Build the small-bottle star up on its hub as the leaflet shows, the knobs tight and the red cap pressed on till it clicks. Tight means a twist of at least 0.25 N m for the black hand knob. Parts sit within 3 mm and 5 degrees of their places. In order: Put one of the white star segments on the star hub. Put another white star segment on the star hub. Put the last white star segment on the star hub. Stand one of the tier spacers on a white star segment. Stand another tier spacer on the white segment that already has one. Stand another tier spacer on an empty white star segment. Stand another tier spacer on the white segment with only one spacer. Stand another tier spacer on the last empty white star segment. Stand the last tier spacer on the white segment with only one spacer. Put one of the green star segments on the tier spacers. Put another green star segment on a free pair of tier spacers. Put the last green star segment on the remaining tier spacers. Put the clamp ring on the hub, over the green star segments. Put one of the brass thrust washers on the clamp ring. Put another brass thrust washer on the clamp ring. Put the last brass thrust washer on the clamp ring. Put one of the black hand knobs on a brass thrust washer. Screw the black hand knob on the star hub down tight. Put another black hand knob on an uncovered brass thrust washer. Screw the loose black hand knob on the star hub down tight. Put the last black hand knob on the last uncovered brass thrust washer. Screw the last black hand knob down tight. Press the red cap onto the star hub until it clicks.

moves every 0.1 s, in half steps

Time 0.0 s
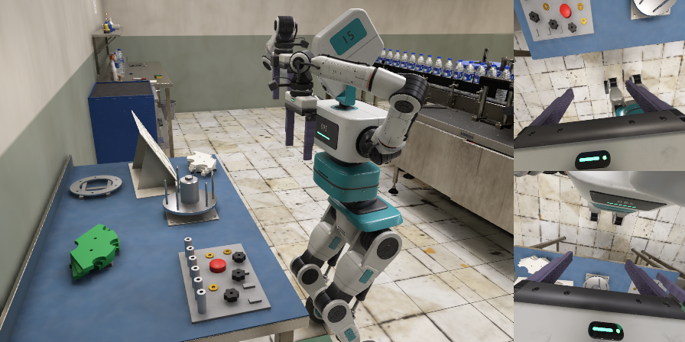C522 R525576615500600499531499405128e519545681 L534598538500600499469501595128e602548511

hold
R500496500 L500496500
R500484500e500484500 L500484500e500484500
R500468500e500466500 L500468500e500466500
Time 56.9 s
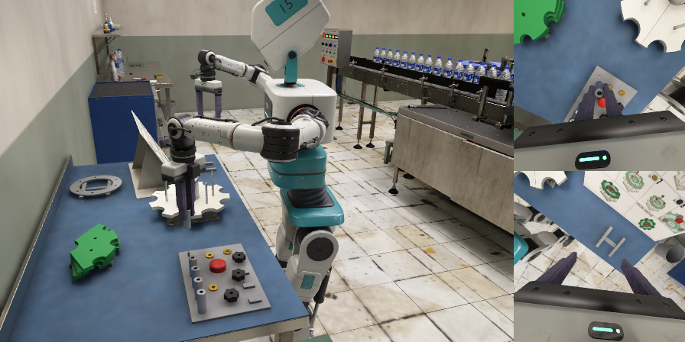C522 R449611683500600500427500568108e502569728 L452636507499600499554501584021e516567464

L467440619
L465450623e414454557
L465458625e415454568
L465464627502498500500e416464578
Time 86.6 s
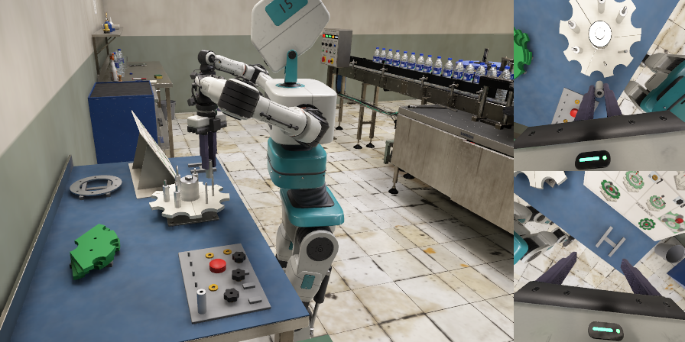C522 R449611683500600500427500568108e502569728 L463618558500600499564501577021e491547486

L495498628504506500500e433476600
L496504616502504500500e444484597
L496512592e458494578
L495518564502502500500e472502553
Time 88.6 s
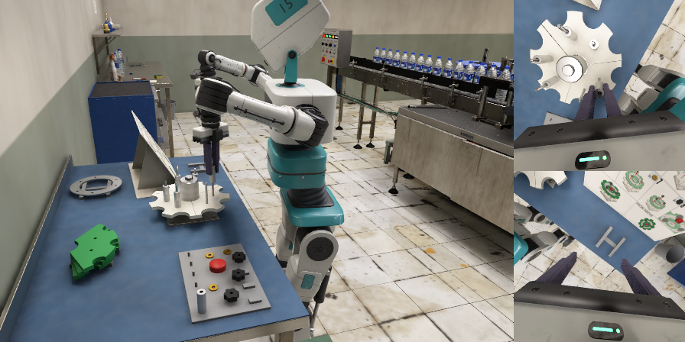C522 R449611683500600500427500568108e502569728 L462635583500600500566500575021e474551511

L500570500e487526509
L500554500
L500536500
L500522500
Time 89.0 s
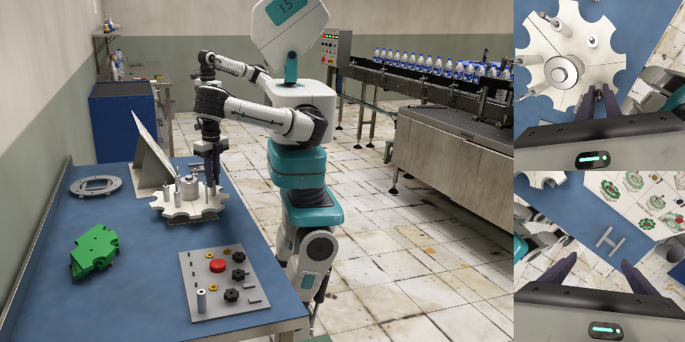C522 R449611683500600500427500568108e502569728 L462648583500600500566500575021e472556513

L500514500
hold
hold
L500502500500500500514
L500502500500500500510
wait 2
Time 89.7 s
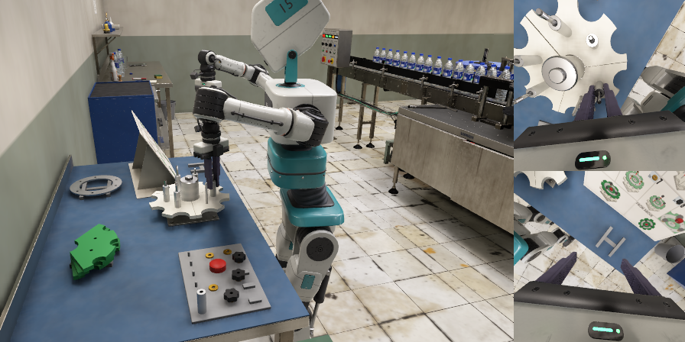C522 R449611683500600500427500568108e502569728 L462649583500600500566500575021e471557513

hold
L500500500
L500496500
L500480500
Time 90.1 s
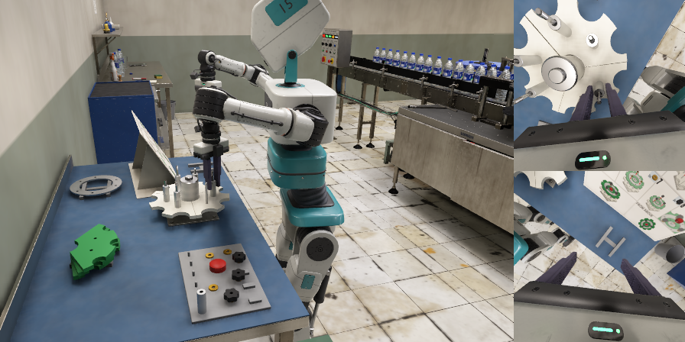C522 R449611683500600500427500568108e502569728 L462649583500600500566500575031e471557513

L500460500
L500430500
L501408494500500500503e524454484
L502410466500502500500e534456461
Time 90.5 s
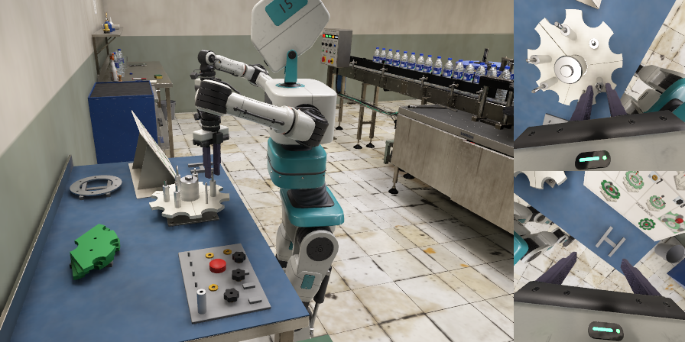C522 R449611683500600500427500568108e502569728 L462635582500600500567500575031e475550511

L505424432500506500500e545472432
L507450398500508498500e556494409
L509472378498510498500e567510394
L509490370498512500500e577524393
